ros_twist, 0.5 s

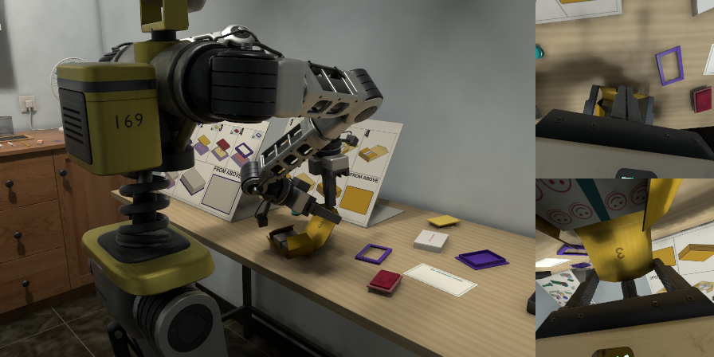R 425 -15 82, 84 -22 -50, 25 97 0, 95. L 441 -19 107, 9 -3 -100, -25 -97 0, 1. Base. Camera -330 -755 461, 60 76 -27, 78 -62 -1

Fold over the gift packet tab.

right_twist: {linear: {x: 0.000, y: 0.000, z: 0.000}, angular: {x: 0.00, y: 0.00, z: 0.00}}
right_gripper: {position: 0.093}
left_twist: {linear: {x: 0.040, y: -0.010, z: 0.014}, angular: {x: 0.05, y: 0.14, z: 0.00}}
left_gripper: {position: 0.005}
cmd_vel: {linear: {x: 0.000, y: 0.000}, angular: {z: 0.000}}
